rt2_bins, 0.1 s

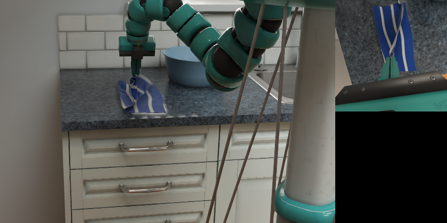R 652 -400 121, 25 -28 -93, -73 -68 0, 2. Camera -407 998 591, 52 -79 -33, -83 -56 3

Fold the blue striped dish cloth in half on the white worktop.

0 129 128 128 128 128 128 255
